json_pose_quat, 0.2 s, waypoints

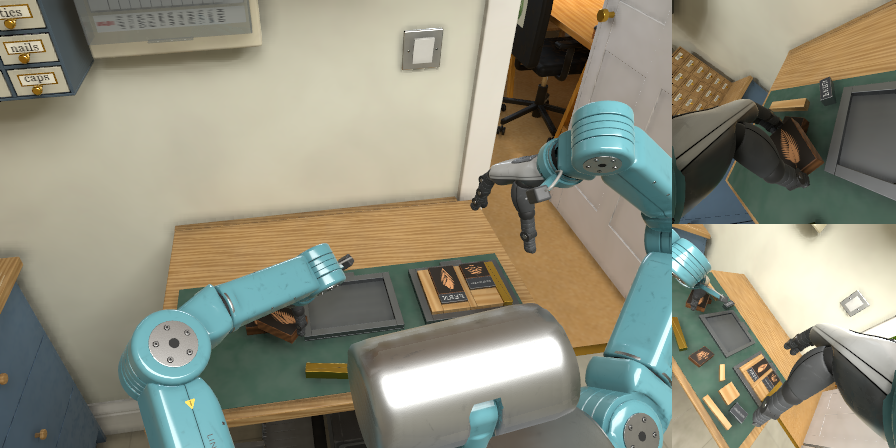R 385 -270 1213, 0 0 -100, 100 0 0, 96, tips 15 -12 123, 21 106 124, 4 106 125. L 583 41 951, 0 0 -100, -84 -55 0, 74, tips 15 -2 125, 21 -91 126, 4 -91 125. Camera -67 227 1729, 70 -33 -63, -45 -89 -3
{"right": {"position": [0.385, -0.270, 1.213], "rotation": [0.000, -0.707, -0.707, 0.000], "gripper": 0.096, "thumb": [0.015, -0.012, 0.123], "index": [0.021, 0.106, 0.124], "middle": [0.004, 0.106, 0.125]}, "left": {"position": [0.583, 0.041, 0.951], "rotation": [0.001, -0.879, 0.476, 0.000], "gripper": 0.074, "thumb": [0.015, -0.002, 0.125], "index": [0.021, -0.091, 0.126], "middle": [0.004, -0.091, 0.125]}}

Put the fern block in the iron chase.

{"right": {"position": [0.386, -0.270, 1.213]}, "left": {"position": [0.588, 0.026, 0.951], "rotation": [-0.001, -0.852, 0.523, -0.003], "gripper": 0.059, "thumb": [0.015, -0.032, 0.123], "index": [0.021, -0.072, 0.125], "middle": [0.004, -0.081, 0.124]}}
